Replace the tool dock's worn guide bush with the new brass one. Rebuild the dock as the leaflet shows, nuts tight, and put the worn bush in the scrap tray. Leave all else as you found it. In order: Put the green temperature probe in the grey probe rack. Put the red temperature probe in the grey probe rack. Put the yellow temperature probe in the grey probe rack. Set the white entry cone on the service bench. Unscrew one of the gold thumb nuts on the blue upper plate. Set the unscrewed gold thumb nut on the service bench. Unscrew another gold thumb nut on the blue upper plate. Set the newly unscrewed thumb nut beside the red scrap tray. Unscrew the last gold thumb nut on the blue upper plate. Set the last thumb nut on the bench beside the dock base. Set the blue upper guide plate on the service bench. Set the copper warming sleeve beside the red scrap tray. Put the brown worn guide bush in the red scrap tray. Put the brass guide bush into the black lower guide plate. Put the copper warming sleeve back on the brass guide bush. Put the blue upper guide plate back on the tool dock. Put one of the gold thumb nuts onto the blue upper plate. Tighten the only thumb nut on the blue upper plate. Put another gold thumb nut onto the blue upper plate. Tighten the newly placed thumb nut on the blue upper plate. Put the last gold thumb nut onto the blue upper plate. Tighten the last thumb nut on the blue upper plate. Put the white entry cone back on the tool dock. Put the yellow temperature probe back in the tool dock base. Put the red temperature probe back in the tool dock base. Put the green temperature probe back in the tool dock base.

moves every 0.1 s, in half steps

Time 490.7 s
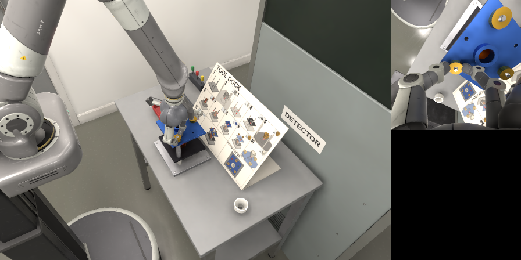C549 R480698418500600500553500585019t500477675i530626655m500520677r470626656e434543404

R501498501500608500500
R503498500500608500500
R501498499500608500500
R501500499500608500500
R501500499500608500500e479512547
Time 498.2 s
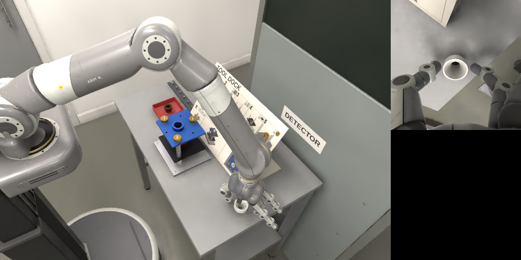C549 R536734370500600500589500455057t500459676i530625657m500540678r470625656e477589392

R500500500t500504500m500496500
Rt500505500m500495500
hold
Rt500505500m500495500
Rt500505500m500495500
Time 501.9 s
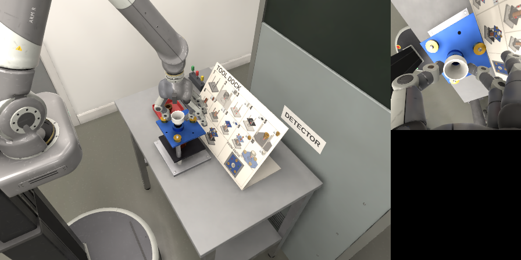C549 R481689433500600500600500499040t500467675i530594676m500531678r470595676e423542415

hold
hold
hold
R499504501
R499508501
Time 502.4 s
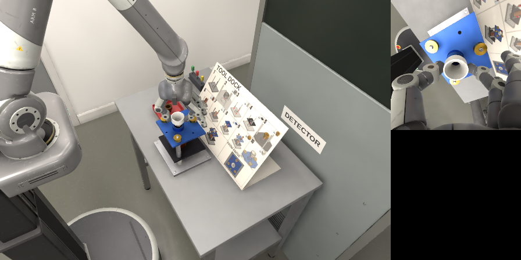C549 R480690433500600500600500499040t500467675i530594676m500531678r470595676e423542416

R499510501
R500508500
R499508499
R500508500
hold
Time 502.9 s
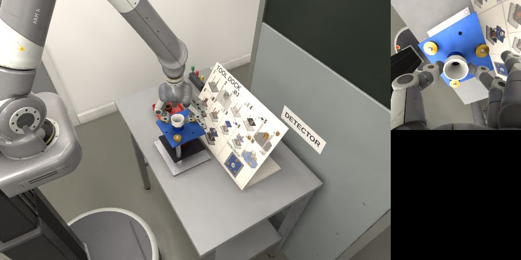C549 R480693433500600500600500499040t500467675i530594676m500531678r470595676e425543417

hold
hold
R500508500
R500516500
R501518499
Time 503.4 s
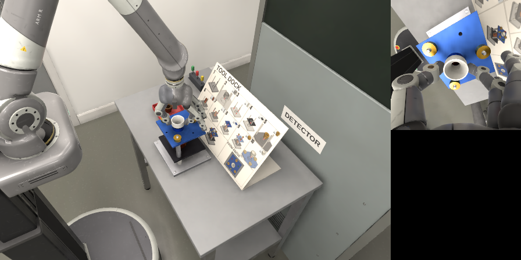C549 R480695433500600500600500499040t500467675i530594676m500531678r470595676e426544418

R500512500
hold
R500502500
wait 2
Rt500511498m500484496
R500500500t500504499m500494499
R500498500t500499500m500501500
R500498500t500498500m500502500
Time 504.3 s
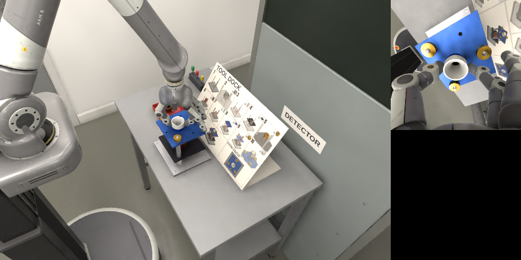C549 R480696433500600500600500499042t500466676i530594676m500532678r470595676e427545418

R500492500t500497500m500503500
R500484500t500496500m500504500
R500470500t500493500i500514493m500506500r500514493
R501458501i500520489r500517491
R509446519t500496500i500522486r500517490
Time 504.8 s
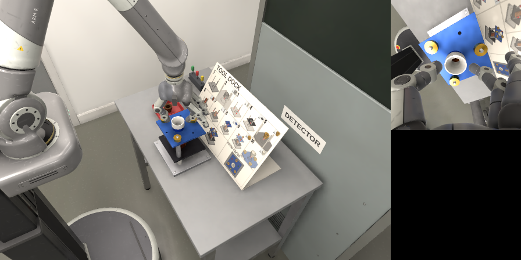C549 R481691433500600500600500499053t500461676i530601673m500537678r470601673e423542416

R521438543501502499500i500516489r500516489
R533436570503504500500i500512491r500514490
R542438592504504502500r500511492
R545446603504504502500i500504497
R545454609504504502500r500502498
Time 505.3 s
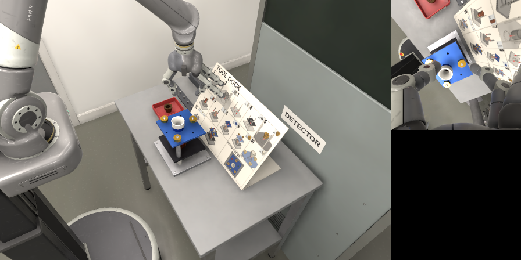C549 R490673454500600503600500496057t500458676i530624658m500539678r470624658e420542418

R543460613506504500500
R540466616507506499500i500502498r500503497
R538474616507506499500i500502498
R535482618507506499500
R530492623507506499500
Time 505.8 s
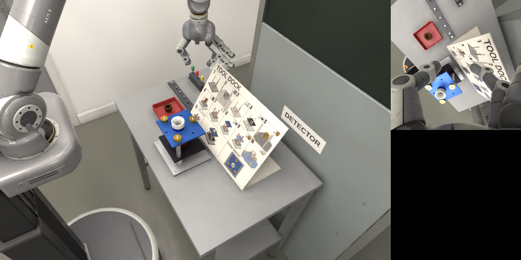C549 R501664486501600508600500490057t500458676i530623659m500539678r470622659e426553431

R523504624509506497500i500503497
R518524621509506497500
R512542615509506497500
R507568603509506497500
R502588586509504497500
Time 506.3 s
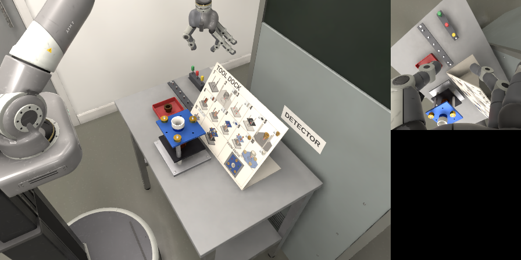C549 R505673518502599513599500484057t500458676i530623659m500539678r470622659e433575447

R497606566509504497500
R499614548
R499620531504502499500
R501616518504502499500
R501594507
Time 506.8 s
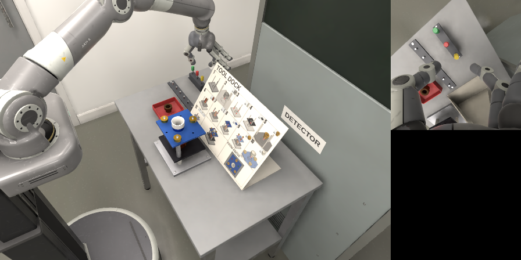C549 R504703531502599515598501482057t500458676i530623659m500539678r470622659e438598455

R501566499
R501538499
R501522499
R501512499
R500508497
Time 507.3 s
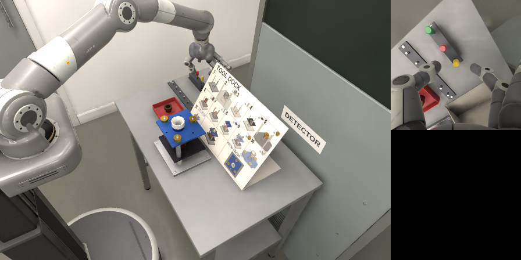C549 R504714531503599517598500482057t500458676i530623659m500539678r470622659e439604456

R499504499
hold
hold
hold
R501502499t500508500i500502498m500491500r500502498
R504506499t500512500m500488500
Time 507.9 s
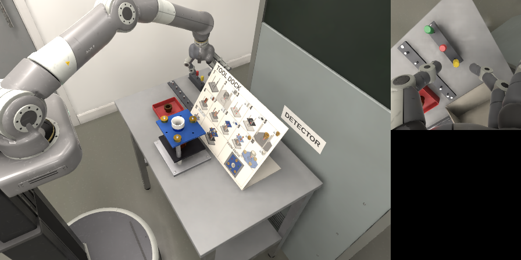C549 R504715531503599517598500482051t500461676i530622659m500536678r470622660e439604456

R504508499t500512500m500488500
R501508499t500511500m500495500r500503497
R501508499t500505500m500495500
R500510500t500504500m500496500
R500512500t500502499m500493498r500503497
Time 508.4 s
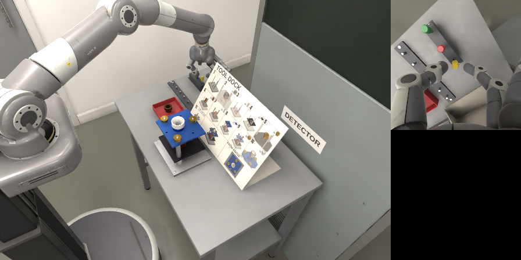C549 R505717531503599517598500482028t500473676i530621660m500525678r470621660e440606456

R499512499t500502500m500498500r500504496
R501512499t500505499i500502498m500493498r500503497
R501512499t500501501i500503497m500501501r500504496
R500510500i500505496r500503497
R500506500r500503497
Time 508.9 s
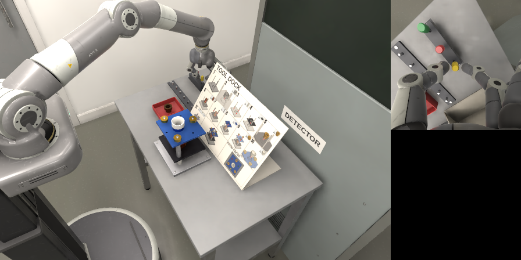C549 R505720531503599517598500482024t500475676i530623659m500522678r470619662e440609456

R500504500t500499500i500504496r500503497
Ri500501499m500501500r500503497
Rr500503497
Rr500503497
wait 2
R499500499t500505500m500495500r500509492
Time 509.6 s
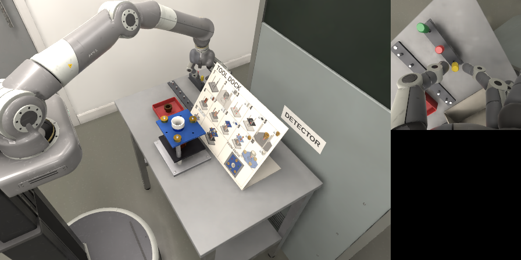C549 R505721531503599517598500482025t500474676i530625657m500523678r470616665e440609456

R500500497r500509492
Rt500505500m500495500
Rt500505500m500495500
R500500500t500505500m500495500
Rt500505500m500495500
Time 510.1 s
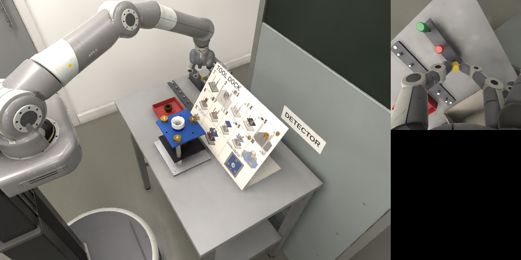C549 R505721530503599517598500482012t500481676i530625657m500516678r470620661e440609456

Rt500501500m500499500
Rt500506497i500497503m500490495r500503497
Rt500512495i500493506m500480491r500499501
Rt500517492i500493506m500474487r500495504
R500490500i500492506r500493505
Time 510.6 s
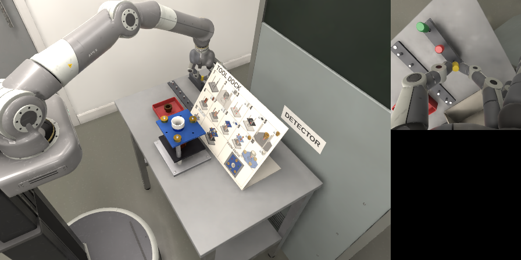C549 R505721530503599517598500482008t500482675i530619662m500514677r470617664e440609456

R499476499i500492506r500493505
R500456500i500492506r500492505
R500436500i500492505r500492505e486458497
R500416497500502500500i500492505r500492505e482444495
R499400493i500492505r500492505e480434491
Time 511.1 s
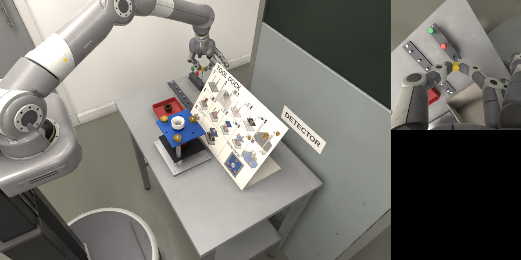C549 R505704530504598517598500481008t500483675i530607670m500514677r470605672e438599455

R499388484500504500500i500492505
R499384476499506501500i500492504r500496502
R500386462499510501500
R496392449497516500500
R492404430497520500500i500496501r500498501
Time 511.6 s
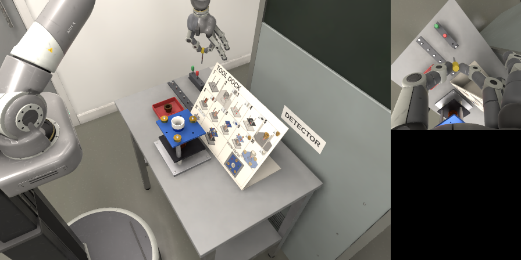C549 R504674520506598517596499471008t500483675i530598675m500514677r470600675e431575448

R488414418497522500500
R485432402497526500500
R479448393497528503500
R474466387497528503500
R470480386496528501500
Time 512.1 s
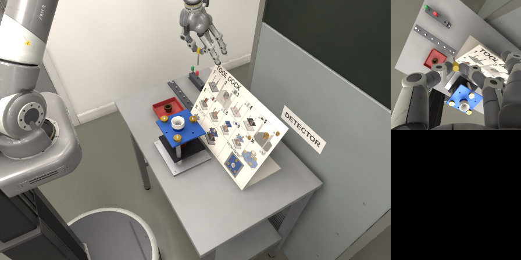C549 R499659492510598515585499448008t500483675i530594676m500514677r470598675e418551434

R464492386496528501500
R458500386496528501500
R457510387497528500500
R457516387497526500500
R452522388496524501500
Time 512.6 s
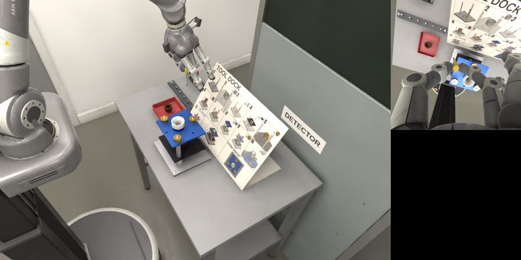C549 R487661461513599511569499428008t500483675i530594676m500514677r470598675e407537418

R451528392496524501500
R451534395496524501500
R451538398496522501500
R450546407497520500500
R454552417497518500500
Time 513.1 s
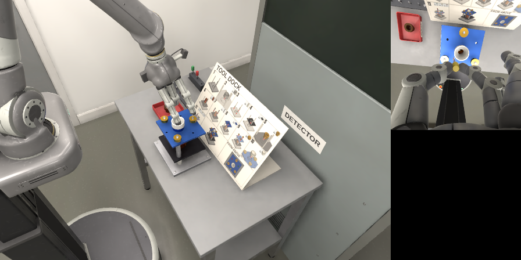C549 R475670436515599507554498416008t500483675i530594676m500514677r470598675e401531404

R466550441499512501500
R481542465499506501500
R493534484497504500500
R499524496
R500514500e505508517
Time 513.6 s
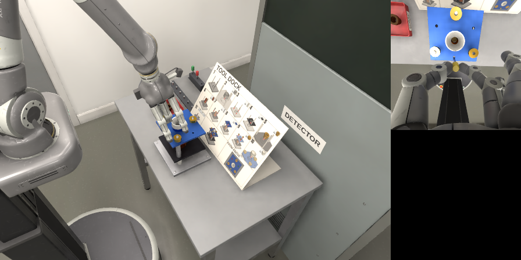C549 R470681427515599505548497413008t500483675i530594676m500514677r470598675e404532407

R500508500e502504511
Re501502504
hold
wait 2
R499502501
R499502501499500496500
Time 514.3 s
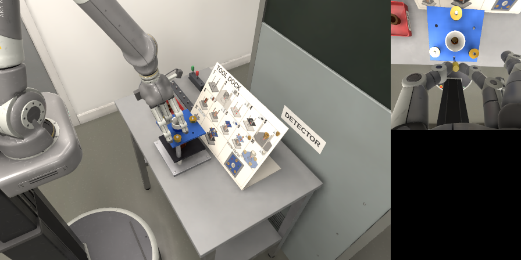C549 R470682427515599505549497413008t500483675i530594676m500514677r470598675e404533408

R499502501
R496502501497500497500
hold
R500502500499500499500
hold
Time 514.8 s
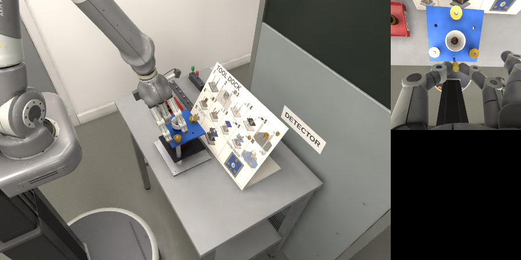C549 R469682427517598503548494413008t500483675i530594676m500514677r470598675e403533410

hold
hold
R500502500
R500504500
R500506500
R500506500
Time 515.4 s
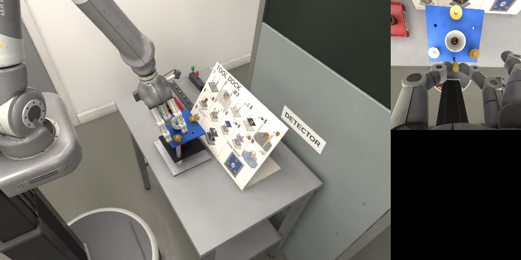C549 R469683427518598503548494413008t500483675i530594676m500514677r470598675e403534410

R500506500
R500504497
R500504497
hold
hold
hold
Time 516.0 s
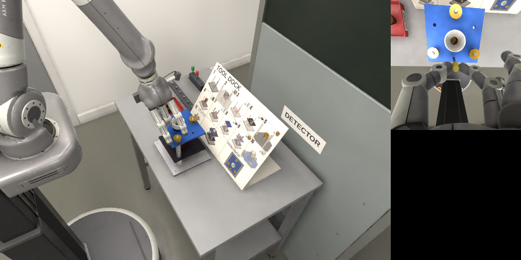C549 R469685427518598503548494413008t500483675i530594676m500514677r470598675e404534411

R500512500
R500524500
R501534501
R500540500
R500542500
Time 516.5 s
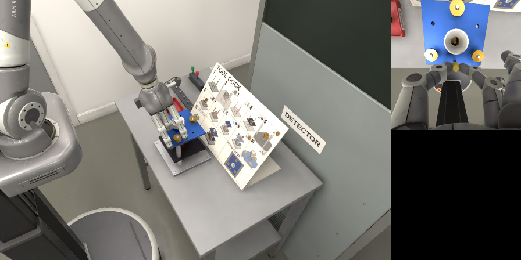C549 R469692427518598502548494413008t500483675i530594676m500514677r470598675e410537415

R499538499
R500526500
R500516500
hold
R500502500
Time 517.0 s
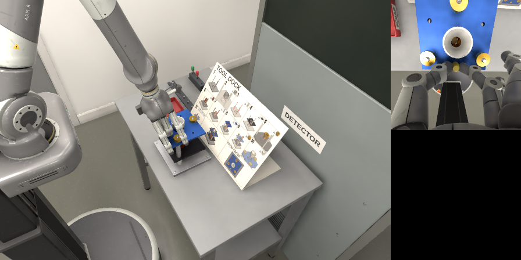C549 R469698427518598503548494413008t500483675i530594676m500515677r470598675e417540417

hold
hold
Rt500508497m500487495
R500500500t500499500m500499500
R500498500t500498500m500501500
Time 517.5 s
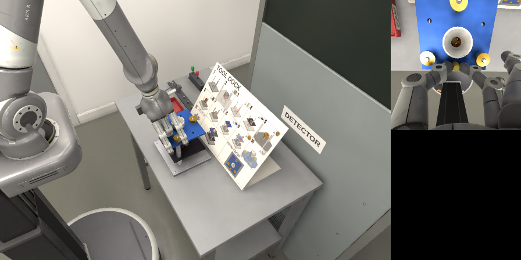C549 R469698427518598503548494413009t500483675i530594676m500516678r470598675e417540416

Rt500497500m500502500
R499494499t500497500m500503500
R500486497t500494500i500509496m500506500r500508496
R500476500i500516492m500506500r500515491
R500466503500498500500i500521488r500516490
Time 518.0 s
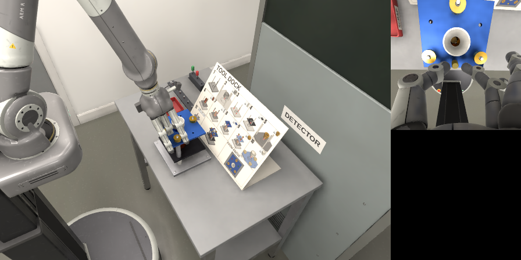C549 R469694427518598503548494413023t500476675i530605671m500522678r470607670e414539416

R500462514499482501500i500519488r500513491
R499462531497462503500t500499501i500514490r500512491
R501470551496440507500i500509493r500510492
R502482567494422508500i500504496r500507494
R505492575491412508500i500503497r500504496
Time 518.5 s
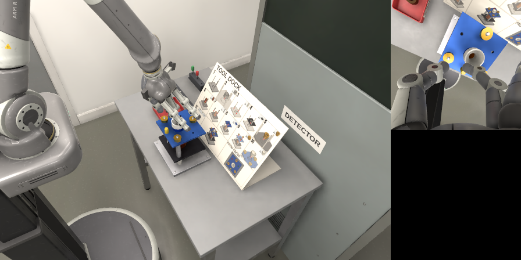C549 R469686440511599506586494449026t500474676i530622659m500523678r470623659e410536412

R505498578490410507500
R508502578490412504500r500503497
R509504580491414503500i500505496r500505496
R510508581490414501500
R513510581490412498500i500503497r500503497
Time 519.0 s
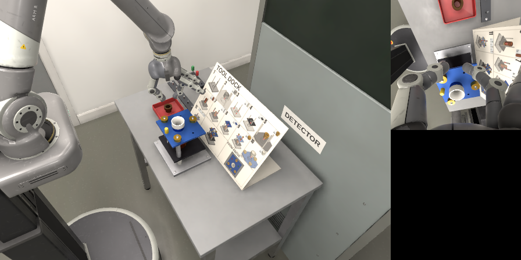C549 R472687462504600501595496532025t500474676i530625657m500523678r470625657e418542420

R516512584492412497500
R517512585490414495500
R519516584492414494500e517538544
R520518588495412491500
R523518588496412490500
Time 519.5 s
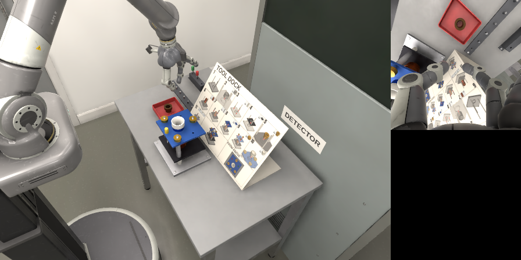C549 R477692486510599498538498593025t500474676i530625657m500523678r470625657e424553432

R524518587496412490500
R527520587499412490500
R530524590503414489500
R534526592505414487500
R537528592506412489500
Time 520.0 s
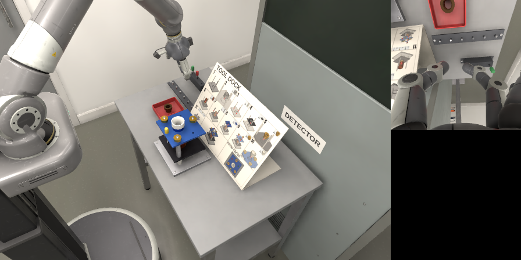C549 R485698511517598509455499589025t500474676i530625657m500523678r470625657e434565439

R538530593507412490500
R542534592509414492500
R541538588510420493500
R540540580511426495500
R535544566511440495500
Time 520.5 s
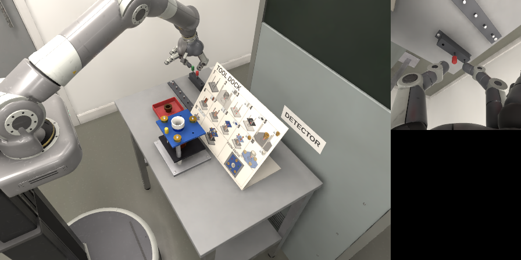C549 R496708535509596526406500533025t500474676i530625657m500523678r470625657e452589440

R528550548510458496500
R515550527506476497500
R504546510
R500536503
R500524500503500500500
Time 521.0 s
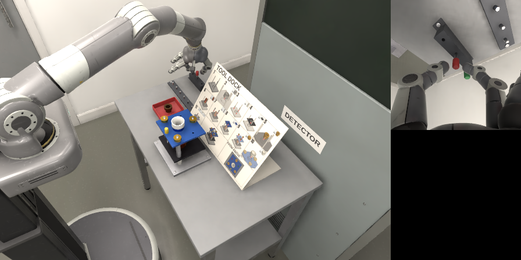C549 R498720540506595530402500518025t500474676i530625657m500523678r470625657e456606442

R500512500
hold
R499500499
hold
Rt500502500m500498500
Rt500506500m500495500
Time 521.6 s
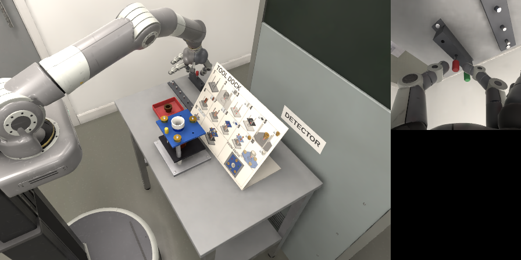C549 R498721540506595530402500518025t500475676i530625657m500523678r470625657e456607442

hold
Rt500506500m500495500
Rt500506500m500495500
Rt500506500m500495500
Rt500506500m500495500
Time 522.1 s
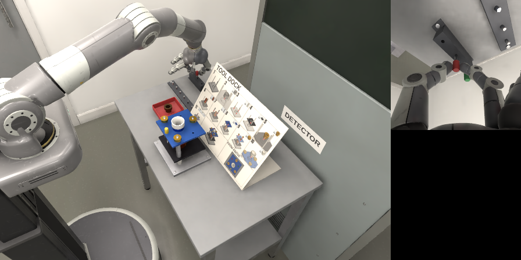C549 R498721540506595530402500518011t500482676i530625657m500517678r470625657e456607442

Rt500505498i500499501m500492497r500498502
Rt500510495i500493506m500482492r500493506
Rt500516492m500473487
Rt500516492i500492506m500474487r500492506
R500492500t500517492i500492506m500473487r500492506
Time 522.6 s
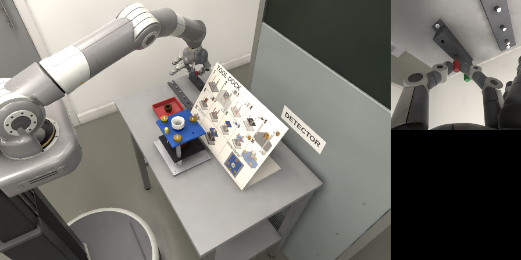C549 R498721540506595530402500518008t500484676i530618662m500516678r470618662e456607442

R500482500i500492506r500492506
R500462500t500516493i500492505r500492505
R501444499i500492505r500492505
R498430486500512500500i500492505r500492505
R493428466500528500500i500492505r500492505
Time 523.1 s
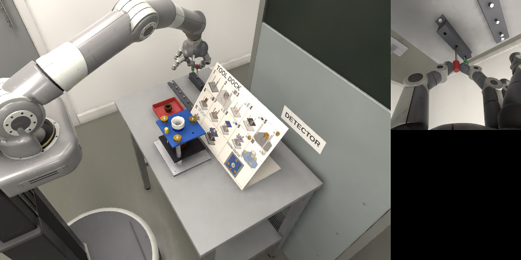C549 R498710539507595530402500522008t500484675i530606670m500516678r470606670e456597440

R488430443499546501500i500492505r500492505
R485436426499562501500i500493504r500493504
R483440417499572501500
R480446409500578503500
R480450406499582501500
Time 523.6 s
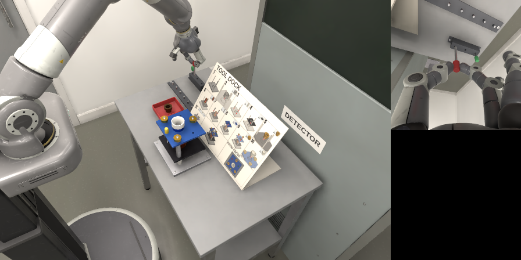C549 R495694522520595524426499567008t500484675i530598675m500516678r470598676e441567434

R480452400499588501500
R479454396499592501500
R479458390497594500500
R479460390497594500500
R481466392499594501500
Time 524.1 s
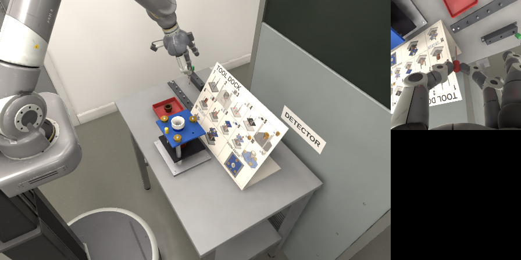C549 R489680489531595500511496599008t500484675i530597676m500516678r470597676e419550432

R482470393499594501500e452478496
R482476393497596500500e462484497
R481482395497594500500e476488495
R483492398497590500500
R486504406497580500500
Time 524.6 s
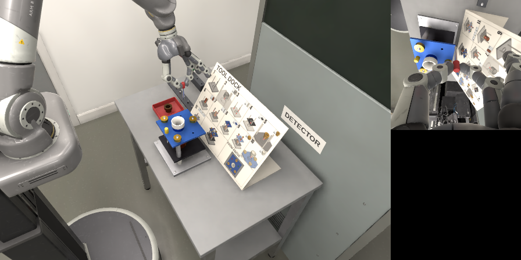C549 R484674459520595477584495554008t500484675i530597676m500516678r470597676e410545429

R491522435497558500500
R495532463497534500500
R498530483499514501500
R499522496499504501500
R499514499
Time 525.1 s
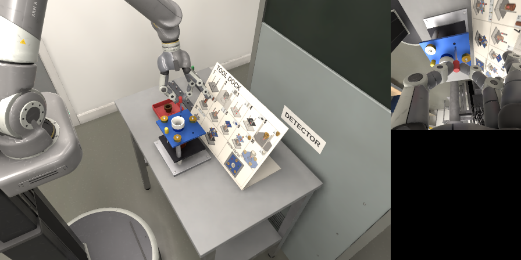C549 R482680449512595471597496526008t500484675i530597676m500516678r470597676e413547431

R500510500
hold
hold
hold
R497502500501500499500
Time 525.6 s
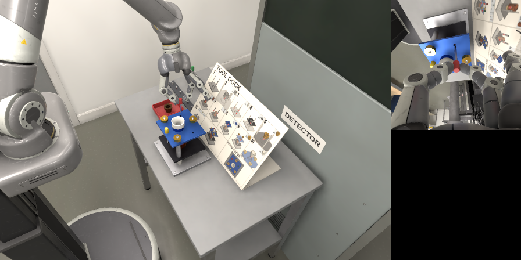C549 R482682449512595471596496526008t500484675i530597676m500516678r470597676e413548432

R496506498503498497500
R496504498
hold
hold
hold
R500502500
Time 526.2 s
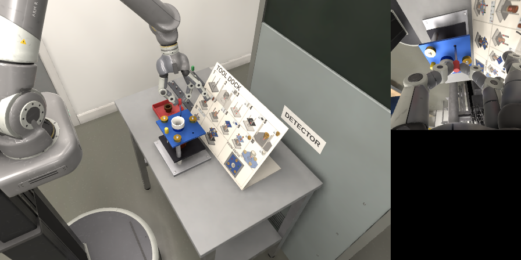C549 R481683449513595472596494527008t500484675i530597676m500516678r470597676e412547432

hold
R500504500
R500504500
R500504500
R500506500
